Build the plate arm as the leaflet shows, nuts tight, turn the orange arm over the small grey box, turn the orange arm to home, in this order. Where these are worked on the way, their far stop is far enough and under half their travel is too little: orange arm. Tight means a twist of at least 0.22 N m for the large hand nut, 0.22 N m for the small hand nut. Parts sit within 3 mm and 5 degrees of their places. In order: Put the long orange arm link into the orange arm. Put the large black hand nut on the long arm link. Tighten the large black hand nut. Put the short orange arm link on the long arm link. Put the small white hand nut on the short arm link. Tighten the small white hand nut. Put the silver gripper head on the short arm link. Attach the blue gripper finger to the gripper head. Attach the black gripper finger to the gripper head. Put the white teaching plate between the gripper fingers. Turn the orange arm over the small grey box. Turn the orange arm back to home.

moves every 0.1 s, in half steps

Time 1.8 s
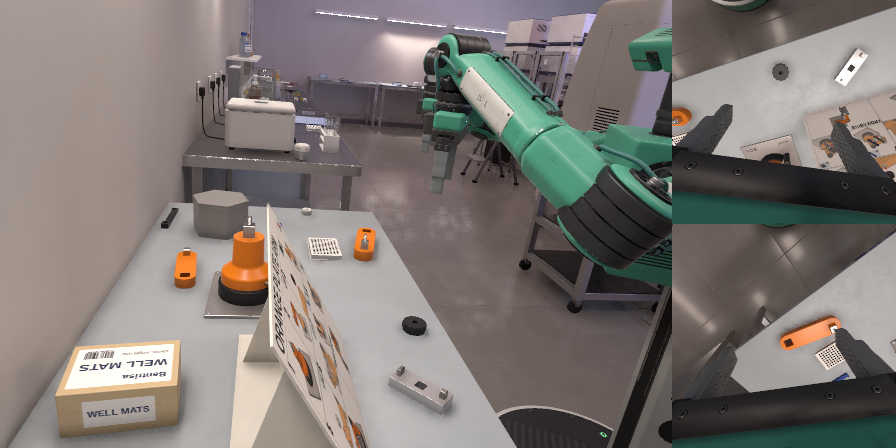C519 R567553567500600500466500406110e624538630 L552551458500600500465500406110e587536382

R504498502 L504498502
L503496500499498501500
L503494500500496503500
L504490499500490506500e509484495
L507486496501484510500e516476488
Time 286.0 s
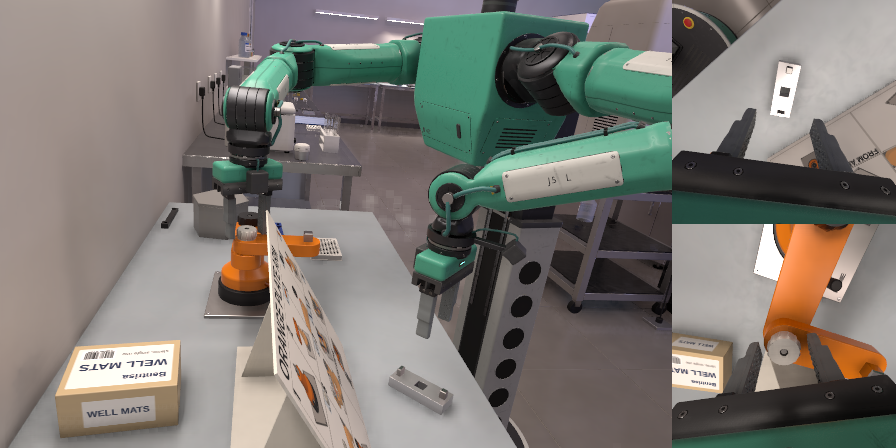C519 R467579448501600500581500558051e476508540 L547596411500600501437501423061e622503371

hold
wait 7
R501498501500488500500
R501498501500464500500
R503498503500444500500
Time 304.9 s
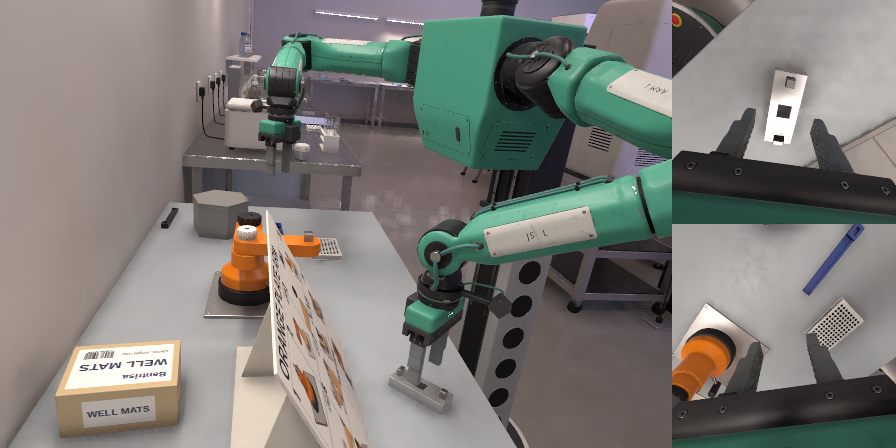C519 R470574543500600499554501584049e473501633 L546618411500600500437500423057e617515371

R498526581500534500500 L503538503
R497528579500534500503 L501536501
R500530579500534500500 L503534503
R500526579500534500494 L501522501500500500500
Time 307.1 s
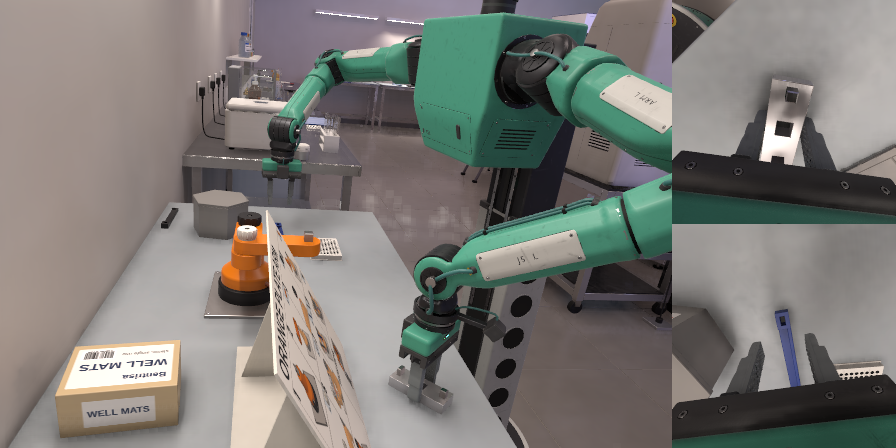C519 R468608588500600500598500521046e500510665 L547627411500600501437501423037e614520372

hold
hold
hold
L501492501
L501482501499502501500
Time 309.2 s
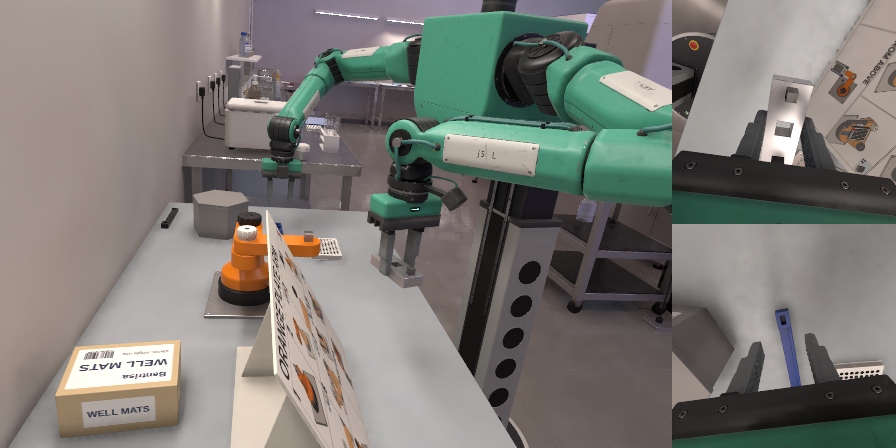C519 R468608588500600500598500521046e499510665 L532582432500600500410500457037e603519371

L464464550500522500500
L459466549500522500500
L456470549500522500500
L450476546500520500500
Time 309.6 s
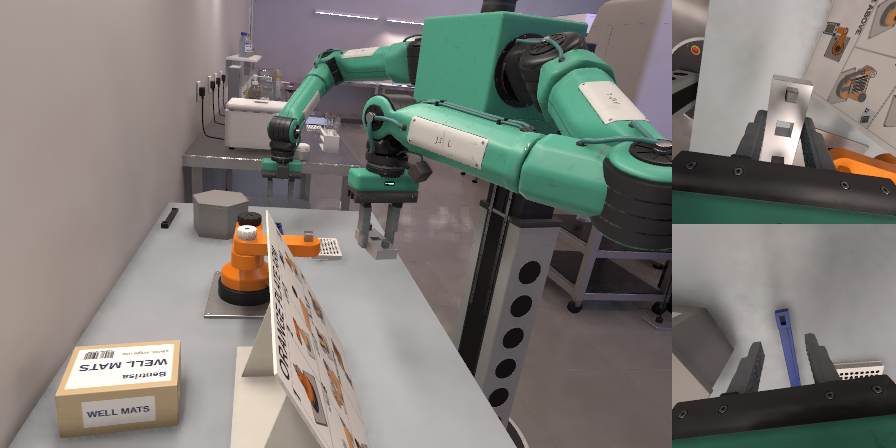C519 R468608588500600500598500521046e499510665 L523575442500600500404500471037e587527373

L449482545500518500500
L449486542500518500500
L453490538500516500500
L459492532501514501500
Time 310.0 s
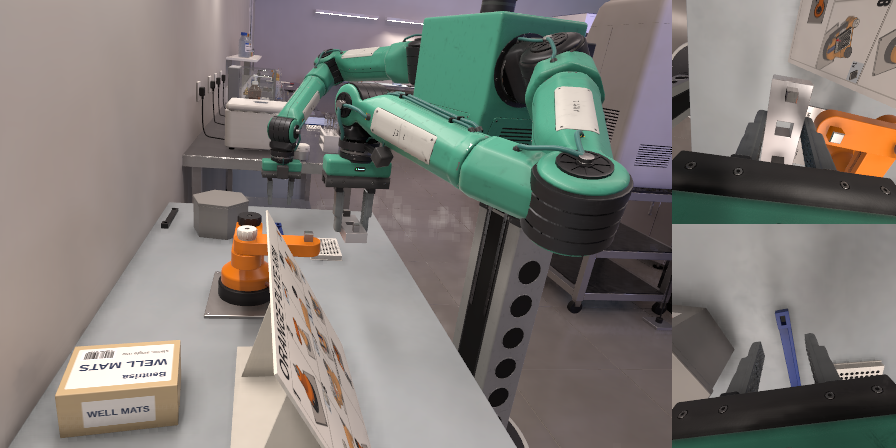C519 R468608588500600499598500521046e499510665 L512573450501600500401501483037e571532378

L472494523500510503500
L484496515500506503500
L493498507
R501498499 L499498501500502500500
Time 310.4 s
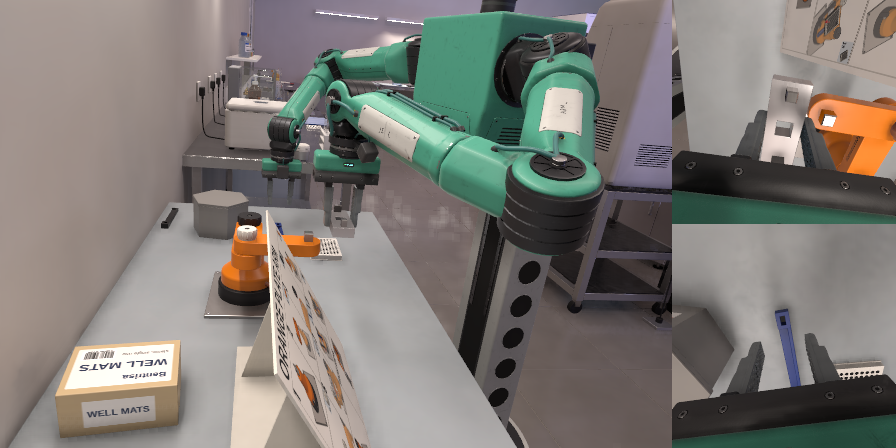C519 R468608588500600499598500521046e499510665 L508572453499600500401499487037e565534381

hold
hold
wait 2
L504498499
hold
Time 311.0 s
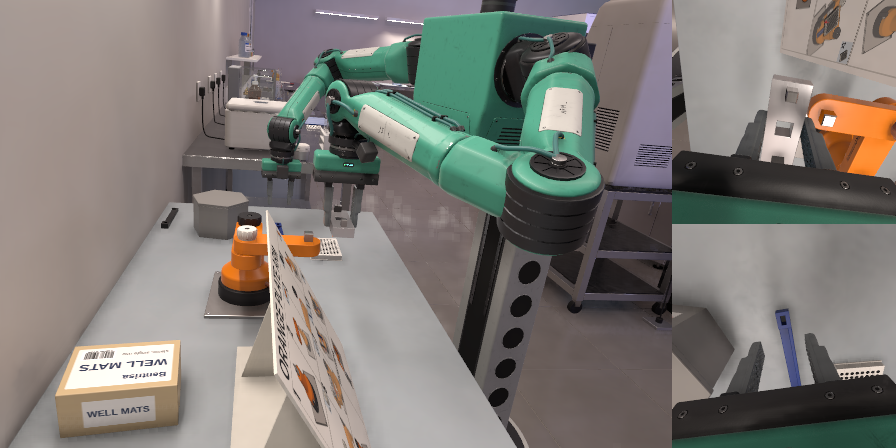C519 R468608588500600499598500521046e499510665 L508572453500600500401500488037e565534381

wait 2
L500498497
L494498497
L486500497
L480500496
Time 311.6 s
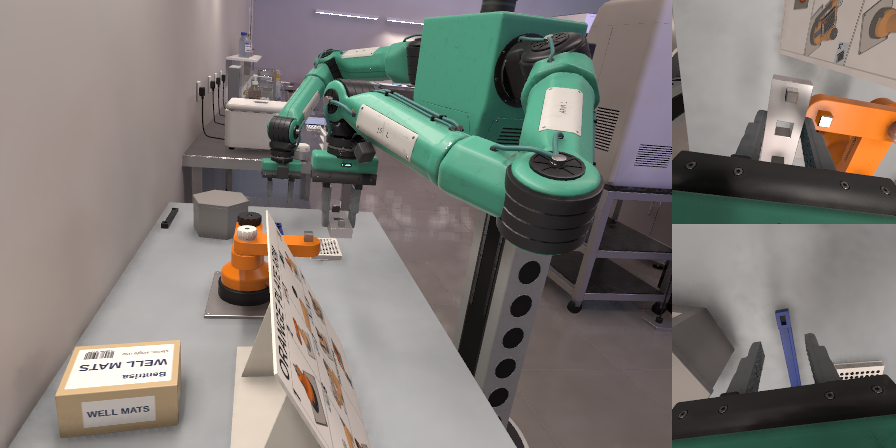C519 R468608588500600499598500521046e499510665 L507572452500600500401500488037e564534381

L473500495
L469498493
L466498493501500499500
L469498493
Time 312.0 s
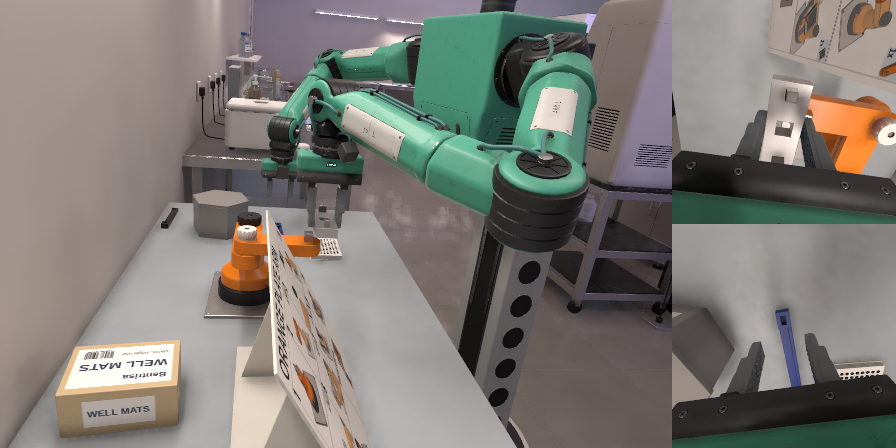C519 R468608588500600499598500521046e499510665 L500573451500600500401500488037e561534383

L472498493
L478500494
L487502495
L496504498
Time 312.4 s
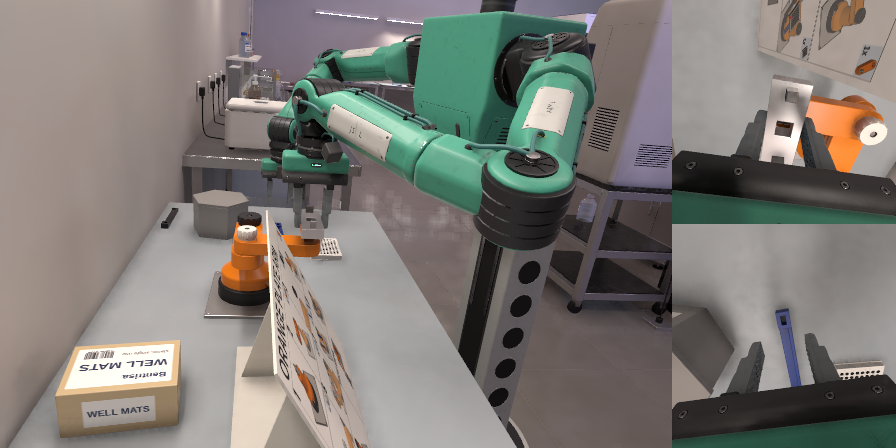C519 R468608588500600499598500521046e499510665 L495573450501600500401501488037e559534384

hold
L503500500
hold
hold
L503500500
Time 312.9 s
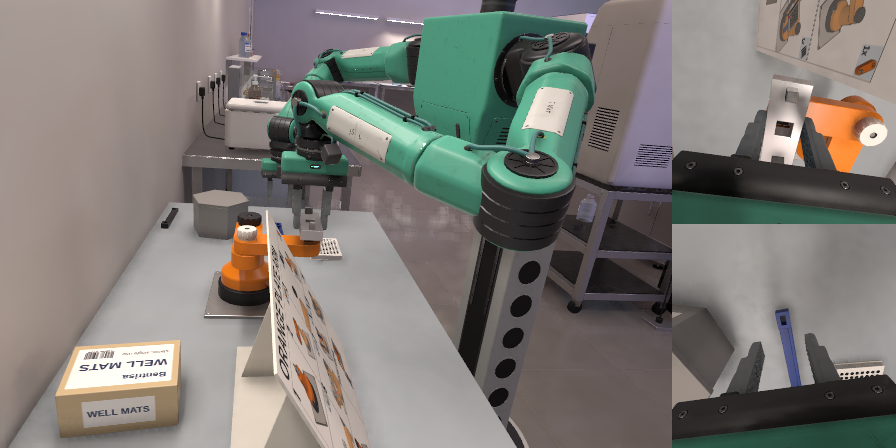C519 R468608588500600499598500521046e499510665 L495574450501600500401501488037e559534384

L503502500
L503504500
L503504500
L503506500
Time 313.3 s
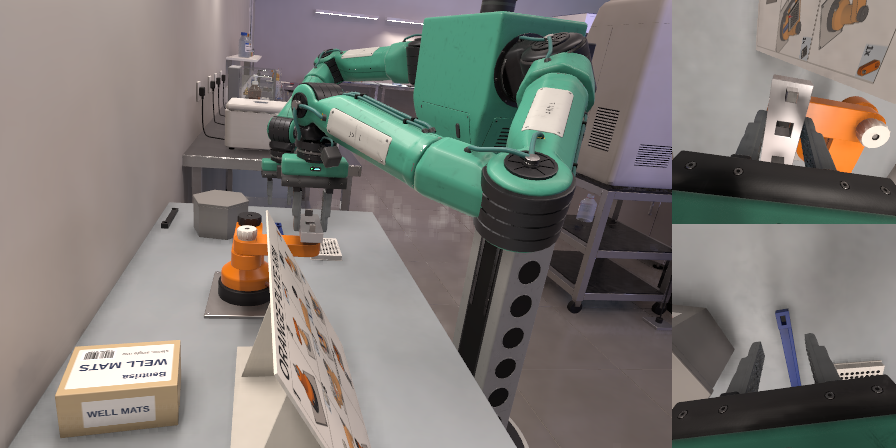C519 R468608588500600499598500521046e499510665 L495575450501600500401501488037e559535384

L501506499
L501508499
L504510499
L504510499
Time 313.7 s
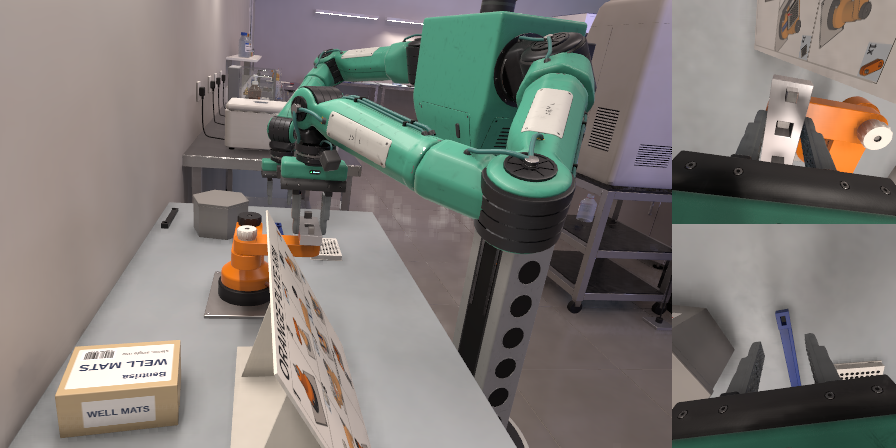C519 R468608588500600499598500521046e499510665 L495576450500600501401500488037e559535384

L504510499
L504512499
L504512499
L506510497
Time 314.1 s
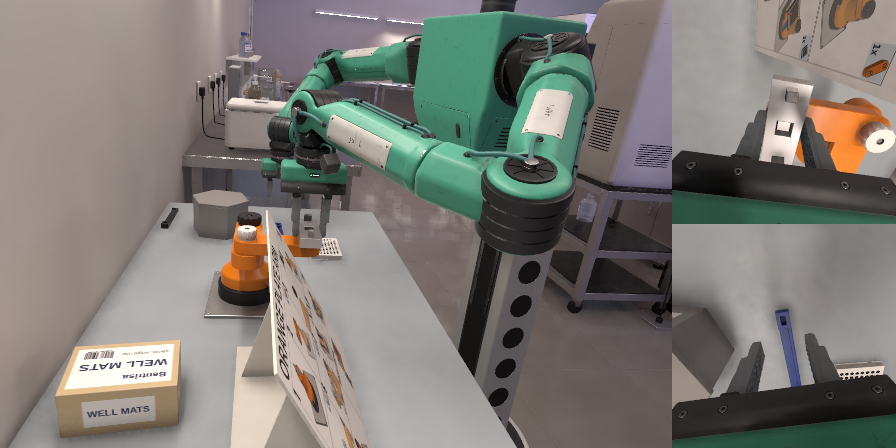C519 R468608588500600499598500521046e499510665 L495577450500600500401500488037e559536384

L501498499500500500500
L504498499
hold
L504498499
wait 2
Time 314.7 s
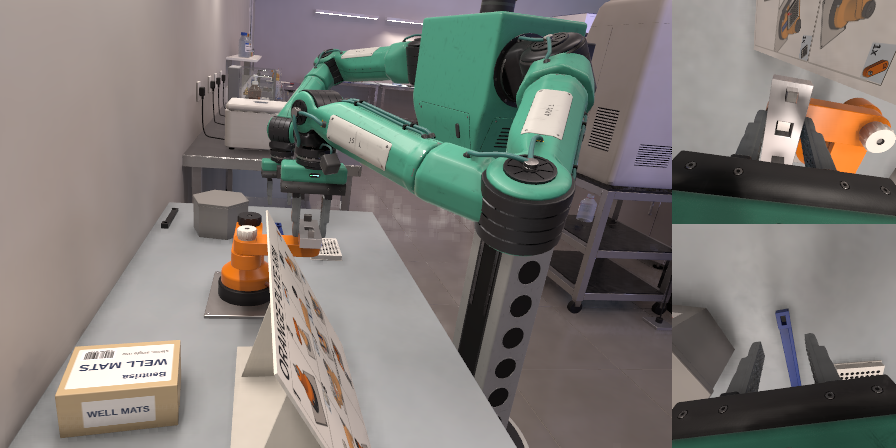C519 R468608588500600499598500521046e499510665 L495577450500600501401500488037e559536384

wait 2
L504500499
hold
L503502497
L503504497
hold
L504506499
L504508499
hold
L503510497
L503512497
hold
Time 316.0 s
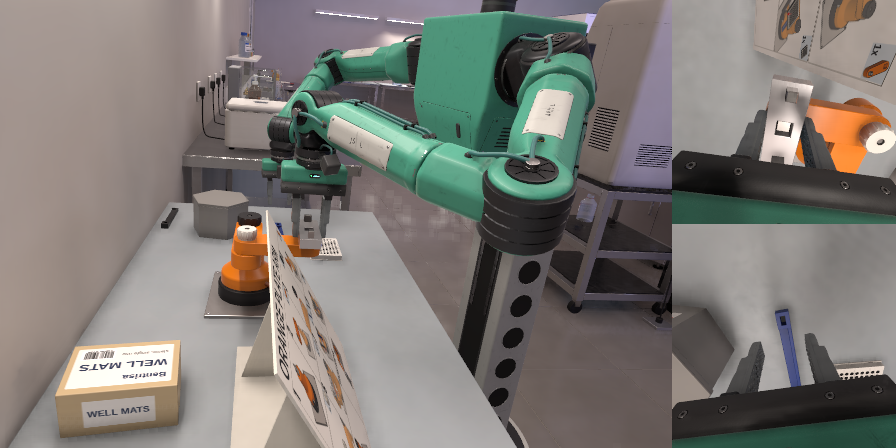C519 R468608588500600499598500521046e499510665 L495578450500600501401500488037e560536384

L503512497
L503514497
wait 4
L504514499
hold
L504516499
hold
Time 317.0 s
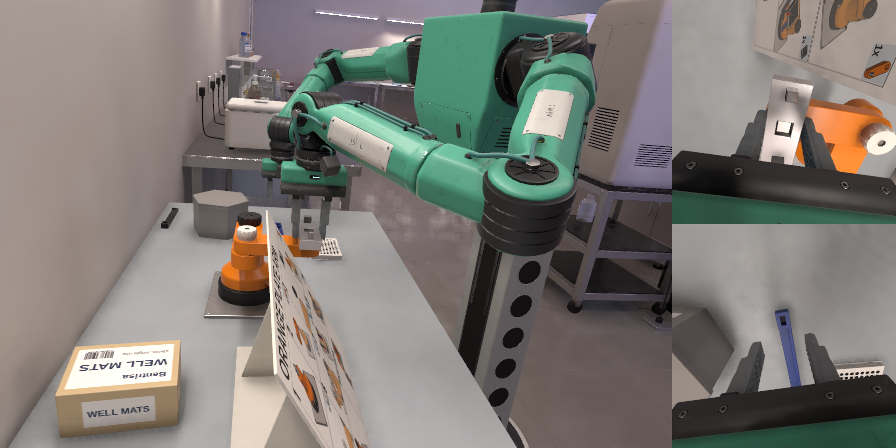C519 R468608588500600499598500521046e499510665 L494578450500600501401500488037e560536384

L504516499
L504514499
hold
L504514499
hold
hold
L504516499
hold
hold
L504518499
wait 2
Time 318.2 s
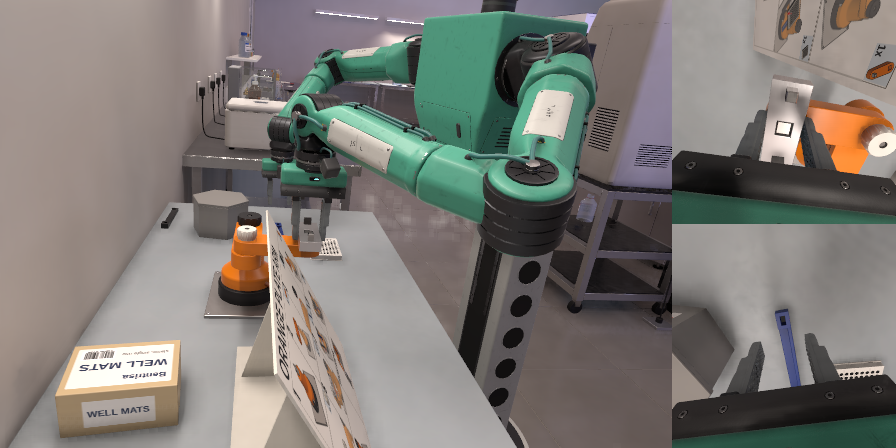C519 R468608588500600499598500521046e499510665 L495579450500600500401500488037e560536385

hold
L503512497
L503506497499500499516
L503504497
hold
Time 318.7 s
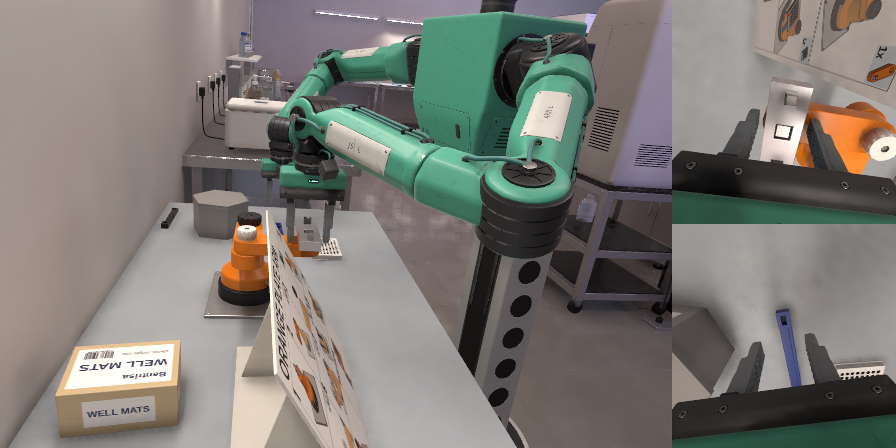C519 R468608588500600499598500521046e499510665 L494580450501600500401501488053e559537385

hold
hold
L503498500
L503498500
L501490499
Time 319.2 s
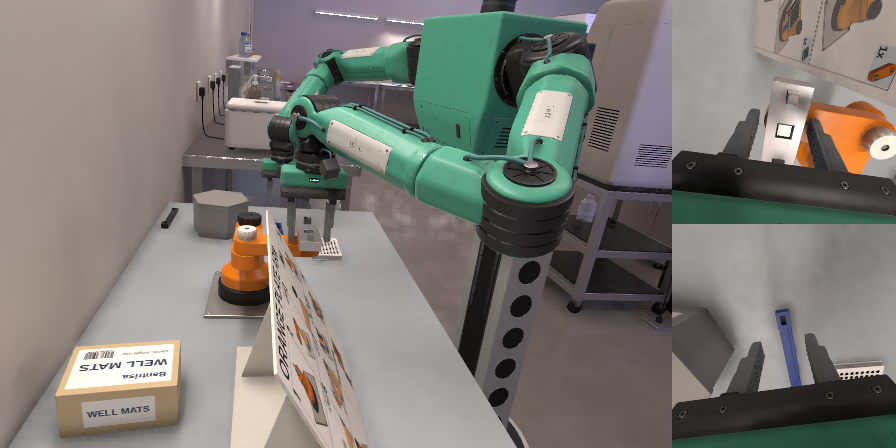C519 R468608588500600499598500521046e499510665 L495580450500600500401500488053e560536385

L501478499
R501504501 L503458500
R501510501500500500503 L507440502
R501518504 L516430491503496500500
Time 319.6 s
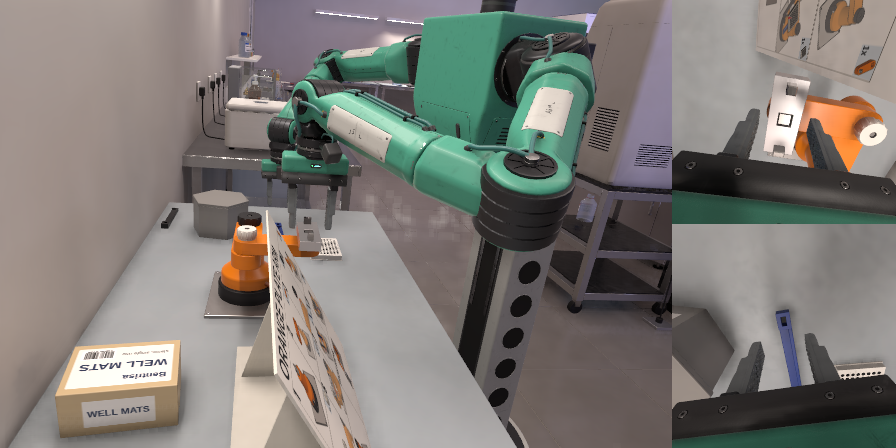C519 R468609588500600499598500521048e499510664 L495572450500600500401500488053e558534384

R501526504501500501494 L529430478507490502505e526458473
R500536506 L548448464511482503500
R501540504 L563468453513478505500
R503542503500502500500 L571484447515476505500
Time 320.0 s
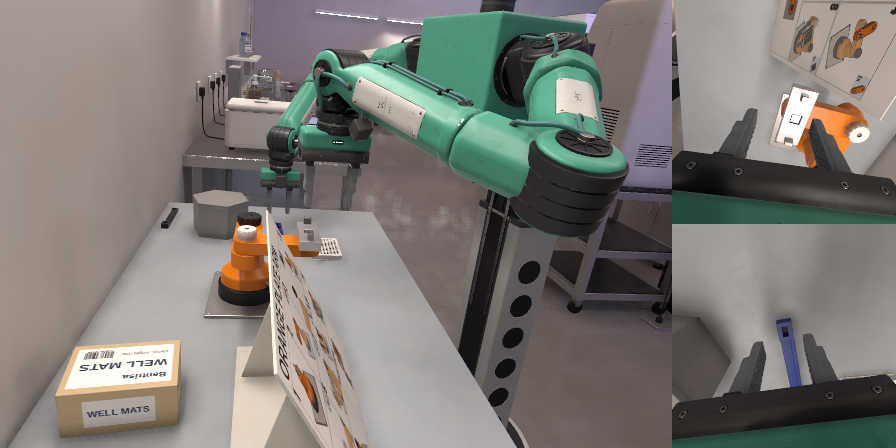C519 R468616589500600500598500521042e498513663 L503561443498600506403499477058e570526377

R503542500 L571486447515474505500
R503540500 L570488449517474503500
R501536501500500500503 L568490450515474505506
R501524501 L570492449515476505500
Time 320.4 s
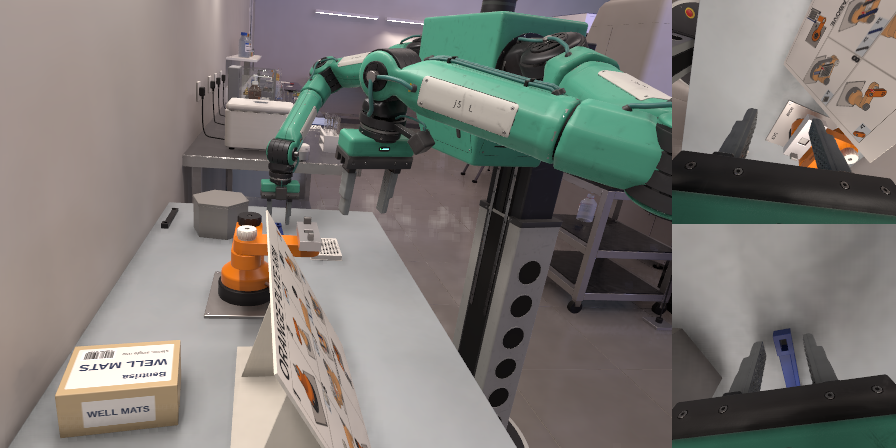C519 R468625589500600500598500520042e496517660 L518558432492598517409499459063e598516370

R501514501 L570494449515476505500
R501504501501500501495 L568502447515478508500
R501500501501500501460 L568508447515482510500
R500498500499500501460 L569510444514482512500e619390540
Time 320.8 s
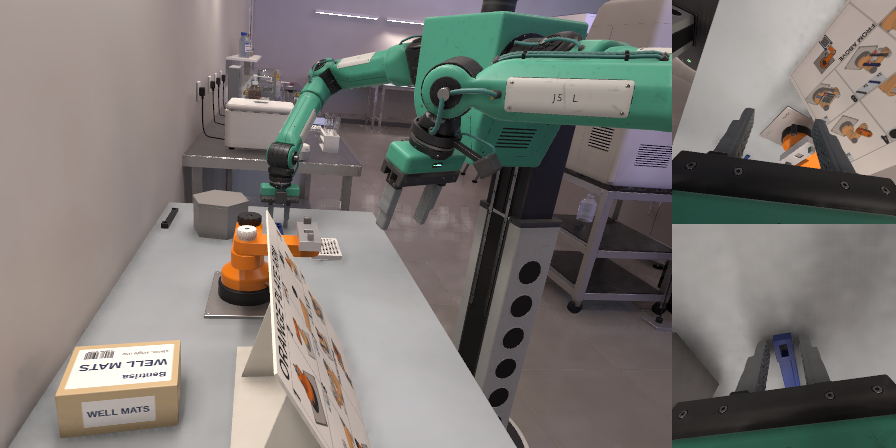C519 R468627589500600501598500520023e496518660 L532559421483595526416500445064e627495373

R501500501499500501478 L567510443512482510504
R501500501500500500500 L566512444514482512500
L566516447515482510500
L560512453512484510500
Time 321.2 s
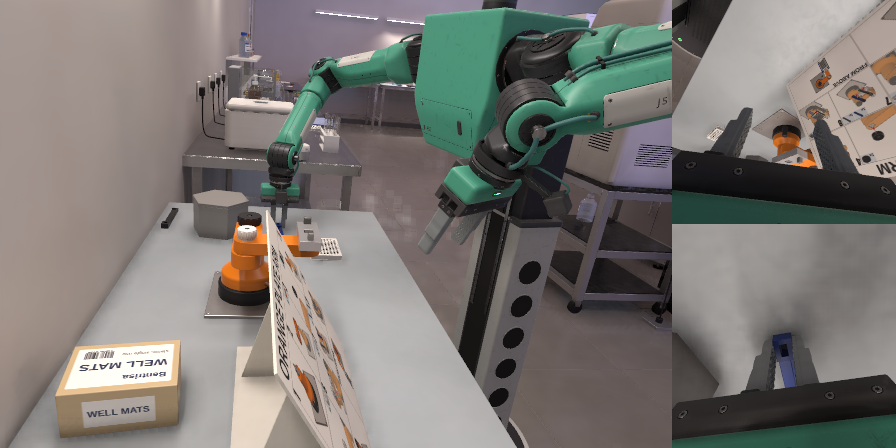C519 R468627589500600500598500520019e495517659 L545562410472590532424500435068e647477383

L552512459510488507500
L538510470507492504500
L523506481506494503505
L512502492
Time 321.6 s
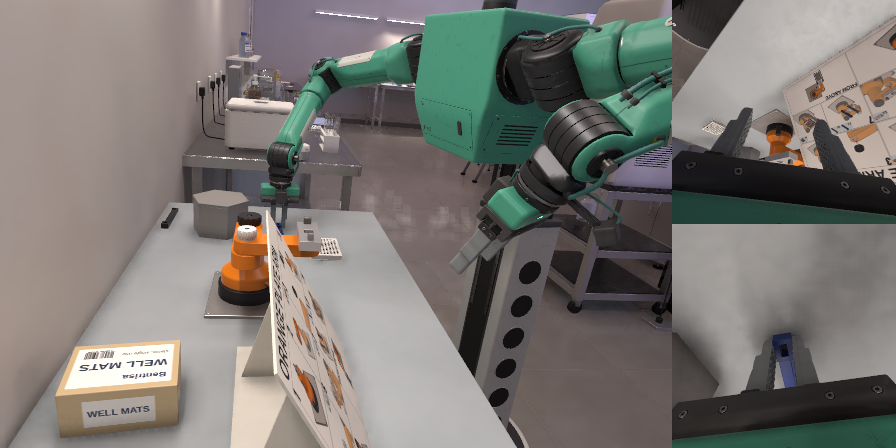C519 R468627589500600500598500520019e495517659 L553564403465587535429501429071e654472389

hold
L501498501500500500497
L501498501
hold
hold
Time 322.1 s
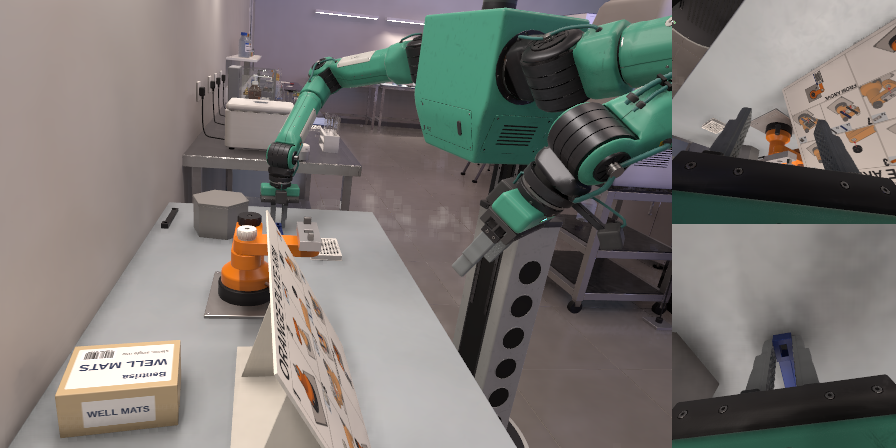C519 R468627589500600500598500520019e495517659 L554564402465587536430501429070e655472389

hold
hold
R501502501 L501498504
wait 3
R501494501
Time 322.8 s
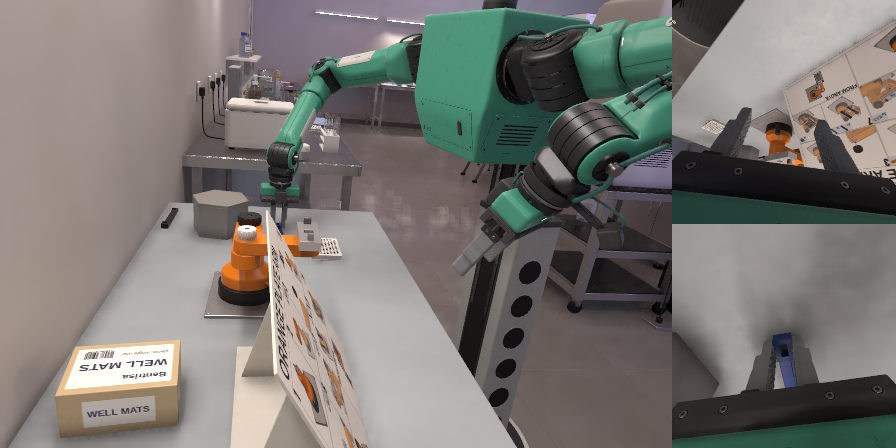C519 R468627589500600500598500520019e495517659 L554564403465587536430501429070e655472389

R501482501500498500500
R501462501500496500500
R503444500500494500500
R503428500499492499500
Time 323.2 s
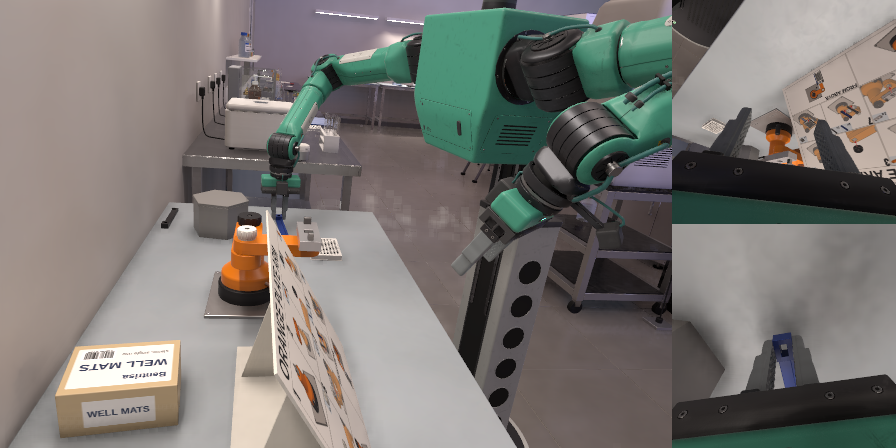C519 R468618589500600500597500524019e497515662 L554564403465587536430501429070e655472389

R503422497499492499500
R502422490500492500500
R504424480500490500500e498472504
R506430465500482500500
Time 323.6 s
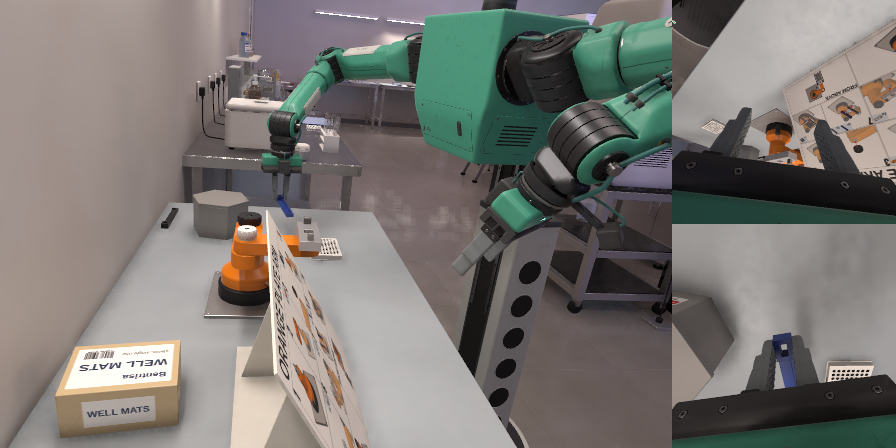C519 R468602586500600500595500530019e499509665 L554564403465587536430501429070e655472390

R510438449500476500500
R515448440500472500500
R517460436500472500500
R517466433500472500500
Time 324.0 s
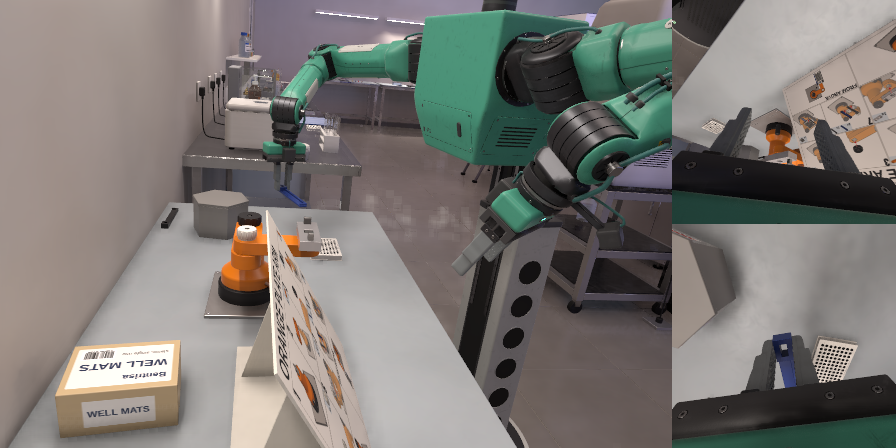C519 R471592574500600500587500549019e493507660 L554564403465587536430501429070e655473390

R518468431499472499500
R517466433499472499500e455492449
R515466431500474500500
R515466428500474500500
